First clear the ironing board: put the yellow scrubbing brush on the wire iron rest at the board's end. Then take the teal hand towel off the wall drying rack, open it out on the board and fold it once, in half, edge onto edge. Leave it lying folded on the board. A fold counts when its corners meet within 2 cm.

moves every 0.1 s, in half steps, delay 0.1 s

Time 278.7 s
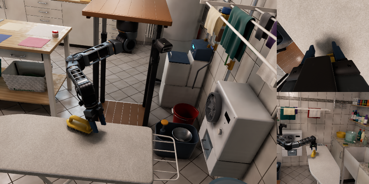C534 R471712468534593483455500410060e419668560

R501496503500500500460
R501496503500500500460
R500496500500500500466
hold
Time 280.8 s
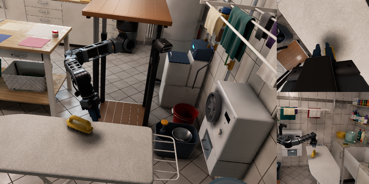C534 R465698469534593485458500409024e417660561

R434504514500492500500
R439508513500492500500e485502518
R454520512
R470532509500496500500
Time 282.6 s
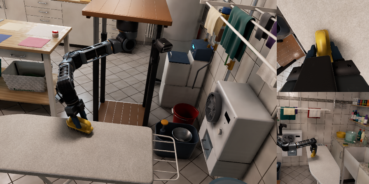C534 R447712473535593487465501406045e413668568

R502494501499500502460
hold
hold
R499496502
hold
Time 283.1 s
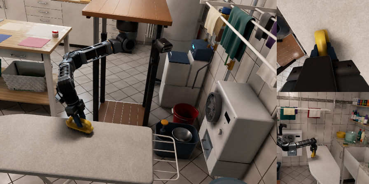C534 R447712473535593487465500406030e413668568

hold
hold
R501470503
R504442499500502500500
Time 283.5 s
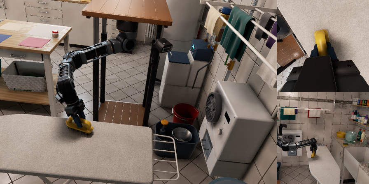C534 R447712473535593487465500406030e413668568

R524426491500508500500
R548428482500516500500e511462479
R574452474500524500500e517468474
R590480465498530499500
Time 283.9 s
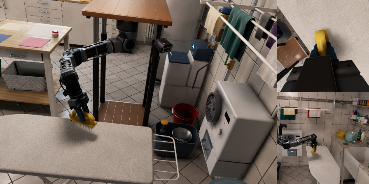C534 R454698470534593484457500410030e414661565

R597496461498532499500
R599496464500532500500
R599496462500534500500e544488456
R599496462498534499500e550486451
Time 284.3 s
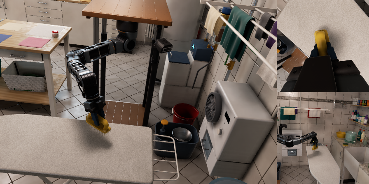C534 R475698461529593477436501423030e421660557

R597496463497534501500e554484453
R599498464499534502500e563486450
R597496463500534500500e570486450
R597496463498534499500e576488450
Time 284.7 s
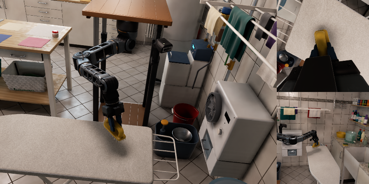C534 R496698453522593470419500442030e434656546

R596496465498534499500e582490451
R596496465500532500500e589484454
R596496465500532500500
R596494465497534501500
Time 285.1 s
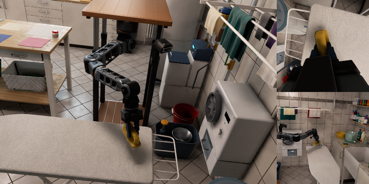C534 R517698444514593466407501463030e451653535

R596494465497534501500
R596496465498534499500
R594500466500532500500e631490481
R588506470499530502500e634490490
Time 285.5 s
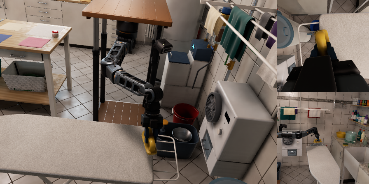C534 R538699436505593463401501488030e476651528

R566516480497522501500e605502495
R544528489498512499500e570516500
R525534494498506499500e546518501
R522538499
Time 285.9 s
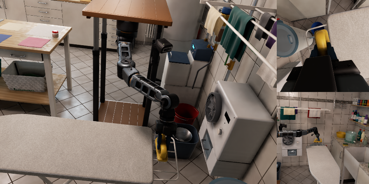C534 R551704431499593462400500502030e498651527

R516538501
R514542503
R514536503500500500500
R510532501
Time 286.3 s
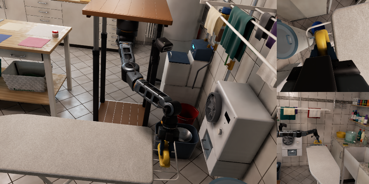C534 R555713431499593462400500503030e505656527

R508518503
hold
hold
hold
hold
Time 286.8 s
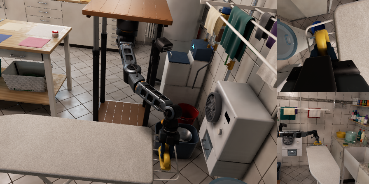C534 R557717431499593462400500503030e508659528

R497494503
hold
hold
hold
R499496502500500500525
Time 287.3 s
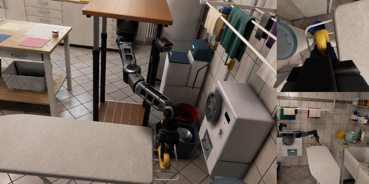C534 R556717431499593462400500503030e507659528

hold
hold
hold
hold
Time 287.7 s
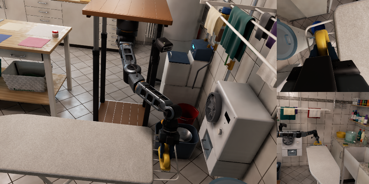C534 R556717431499593462400500503038e507659528

hold
hold
hold
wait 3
R500470513
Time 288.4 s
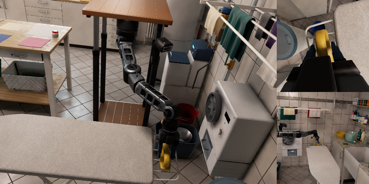C534 R556717431499593462400500503055e507659528

R500440525
R500414538501500498500
R505406548503500492493
R516414560506498483500e438468496
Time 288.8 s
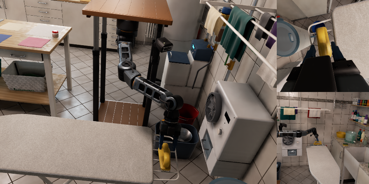C534 R557704437500593462400501503055e500655527

R525430570509494473500e432486500
R532448574511492466500e434508503
R535460573513492462500e439522505
R535466571513494462500e445526507
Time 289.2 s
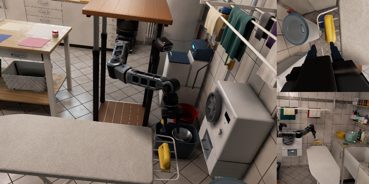C534 R562691451520593468402521499048e485651527

R535464571513494462500
R535462571513492462500
R533462570513492462500
R533462570513492462500
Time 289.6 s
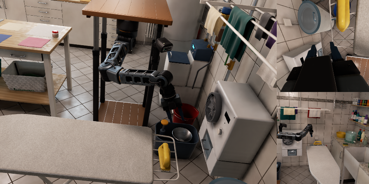C534 R570684466546586477412547498048e474658528

R533462570513492462500
R533464572511492461500e476552515
R537464573511494461500e477554518
R537464573508494463500
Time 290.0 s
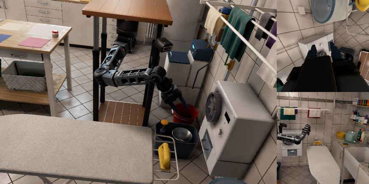C534 R577676481569571487428570498048e468669532

R538466574506494462500
R540466577507494460500
R542468577506494462500
R543468578505494461500e508570528
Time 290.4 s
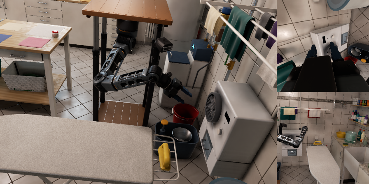C534 R585669497587549493451587500048e466683536

R543468578503496461500e513572532
R543472580501498460500e520578536
R545474580501498460500
R545474580501498460500
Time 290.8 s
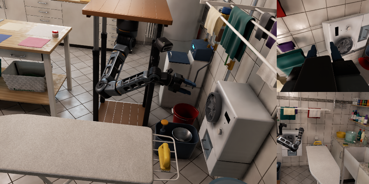C534 R594663513597523496477597500048e469698543

R546474583501498460500
R546476583498500461500
R545476580498500461500e549572555
R544476582498500461500e552568558
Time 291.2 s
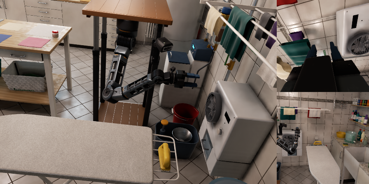C534 R604658530600494496506600500048e478716553

R542476582498500461500
R543478584499500460500
R542478584498500461500
R542478584498500461500
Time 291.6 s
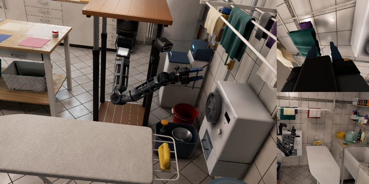C534 R613654547594465497535594499048e491730566

R540478583498500461500
R538478582498500461500
R536478580498500461500
R531482565500500468500
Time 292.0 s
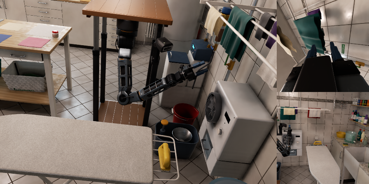C534 R622649564580440497560580498048e502736576

R521486549499500477500
R509492528
R501496511499500496500
hold
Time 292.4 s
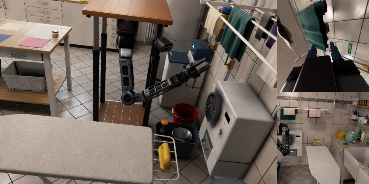C534 R626648572571429497570571498048e508736577

hold
R521482501
R542468499
R563456502
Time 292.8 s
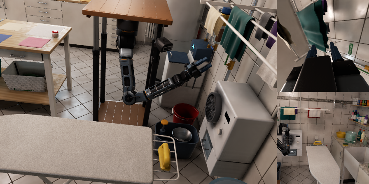C534 R629646572570429498571570498048e511735576

R574446500
R571442501
R557442500
R535446501
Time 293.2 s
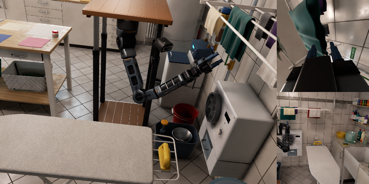C534 R644635572570429498571570498048e528730577

R516448501
R506446502
R501448503
R501452503
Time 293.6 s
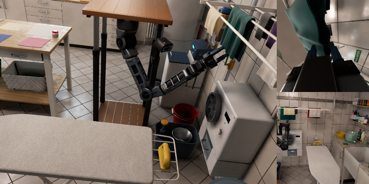C534 R648624572570429498571571498048e541727583

R501456503
R499472502
hold
R497496503500500500500
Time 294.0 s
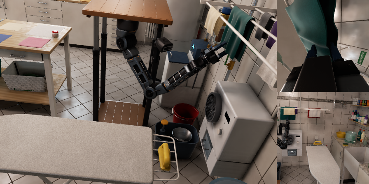C534 R648617571571429497571571498048e548725588

R497496503
hold
hold
R497496503500500500460
R497496503500500500460
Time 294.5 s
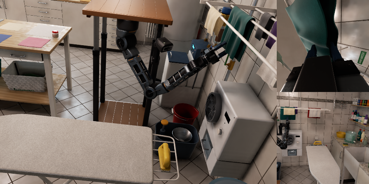C534 R648617571571429497571571498048e548725588

R497496503500500500460
hold
R499496502500500500490
R499496502500500500490
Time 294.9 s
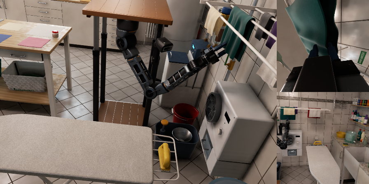C534 R648617571571429497571571498035e548725589

R497496503500500500490
R497496503500500500490
R497496503500500500490
R497496503500500500490
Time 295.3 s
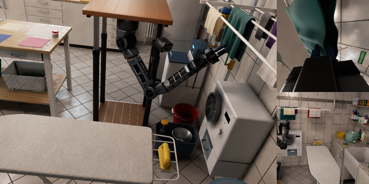C534 R648617571571429497571571498025e548725589

R497496503498500499475
hold
R497496501500500500500
hold
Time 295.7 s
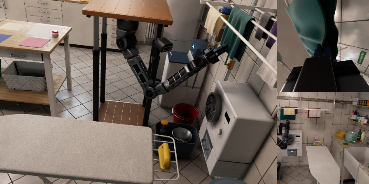C534 R648617571571429498571571498007e548725588

hold
hold
hold
hold
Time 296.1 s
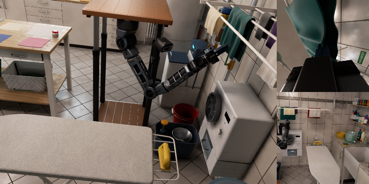C534 R648617571571429497570571498005e548725588

hold
hold
hold
R497496503
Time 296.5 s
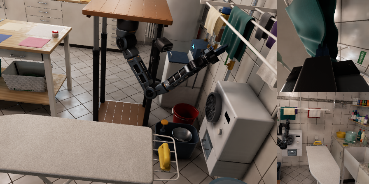C534 R648617571571430497570571498003e548725588

hold
hold
hold
hold
hold
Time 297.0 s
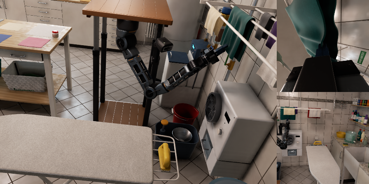C534 R648617571571429497570571498003e548725589

hold
R478516503499500502500
R456538504500500506500
R437560504501500509500
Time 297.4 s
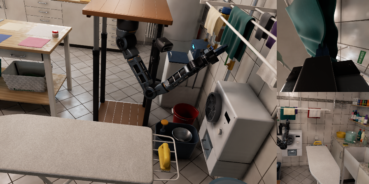C534 R647619571571430497570571498003e546726589

R429570506501500511500e415554516
R423576504499498510500e405552519
R421576503499498510500e407550532
R420576505500500513500
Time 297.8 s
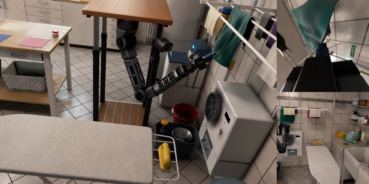C534 R632634572576436497564576498003e530738594

R420574505500500513500
R415570501499498516500
R411562495500498519500
R408554486501496523500
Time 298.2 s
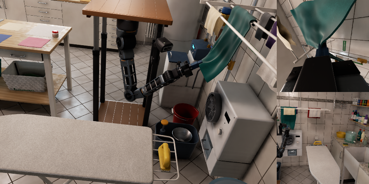C534 R615651572583444497556583498003e511747607

R413546477499490527500
R431530462495482528500
R454512449494474525500
R467502440493468521500
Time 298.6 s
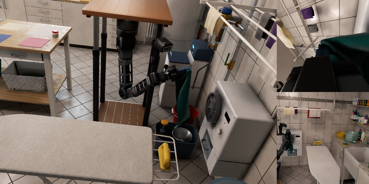C534 R598662567592460503540592501003e502749613

R476500439494468519500
R478496440493468521500
R477496442493468521500
R475498441494468519500
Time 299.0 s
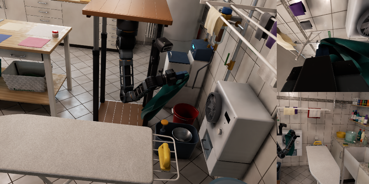C534 R592663554593475527525597504003e505743591

R477500442494468519500
R475498441493468521500
R477498444494470519500
R480498453495476515500
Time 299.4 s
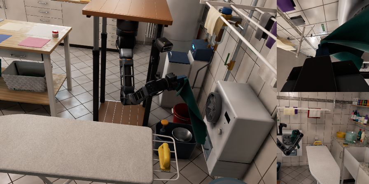C534 R587664541586490550509600503003e506731570

R484498467496482511500
R491496484496490507500
hold
R499496502
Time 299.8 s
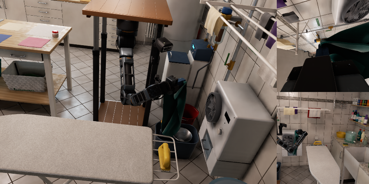C534 R583664533579499562500600500003e507722558

R499496502
hold
hold
R501496503
